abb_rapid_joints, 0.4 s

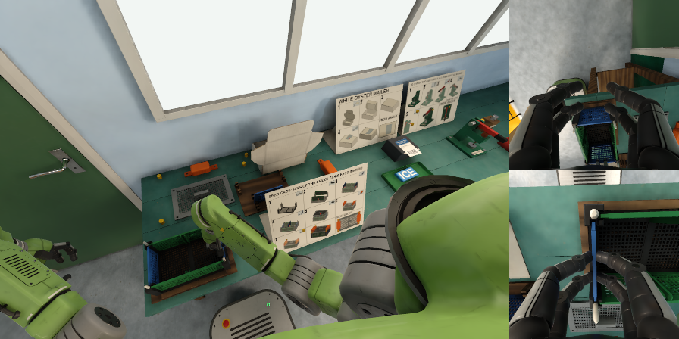R joints -36 -15 37 81 134 129 80, 372 14 902, 0 1 -100, 1 100 1, 0, tips 19 -7 145, 18 8 145, -18 8 146, -18 -7 146. L joints 38 -14 70 58 118 150 -111, 405 454 1032, 0 0 -100, 98 -19 0, 34, tips 19 25 147, 18 -25 147, -18 -25 147, -18 25 147. Torso joints 838. Base. Head -20 53. Camera 101 -24 1676, 56 -21 -80, -34 -94 0
T_ROB_R: MoveAbsJ [-35.5,-15.0,36.9,81.4,134.1,129.0,79.8], vmax, fine, tool0;
T_ROB_R: g_MoveTo 0.0;
T_ROB_R: Set_thumb [18.6,-6.9,145.2];
T_ROB_R: Set_index [18.4,8.3,145.4];
T_ROB_R: Set_middle [-18.4,8.2,145.9];
T_ROB_R: Set_ring [-18.4,-7.0,146.0];
T_ROB_L: MoveAbsJ [38.2,-14.1,69.9,57.5,118.4,149.6,-110.5], vmax, fine, tool0;
T_ROB_L: g_MoveTo 34.0;
T_ROB_L: Set_thumb [18.5,25.2,146.7];
T_ROB_L: Set_index [18.4,-24.8,146.9];
T_ROB_L: Set_middle [-18.4,-24.9,146.9];
T_ROB_L: Set_ring [-18.4,25.0,146.5];
Set_torso [837.7];
Set_base [0.0,0.0,0.0];
Set_head [-20.0,53.4];

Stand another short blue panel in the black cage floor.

T_ROB_R: MoveAbsJ [-35.5,-15.1,36.6,81.3,134.2,128.8,79.9], vmax, fine, tool0;
T_ROB_R: g_MoveTo 5.2;
T_ROB_R: Set_thumb [18.6,-10.5,145.6];
T_ROB_R: Set_index [18.4,11.8,145.8];
T_ROB_R: Set_middle [-18.4,11.6,146.3];
T_ROB_R: Set_ring [-18.4,-10.2,146.4];
T_ROB_L: MoveAbsJ [38.2,-14.1,70.0,57.5,118.4,149.7,-110.5], vmax, fine, tool0;
T_ROB_L: g_MoveTo 34.4;
T_ROB_L: Set_thumb [18.5,25.8,146.7];
T_ROB_L: Set_index [18.4,-25.2,146.5];
T_ROB_L: Set_middle [-18.4,-25.5,146.1];
T_ROB_L: Set_ring [-18.4,25.8,146.7];
Set_base [0.0,0.1,0.0];
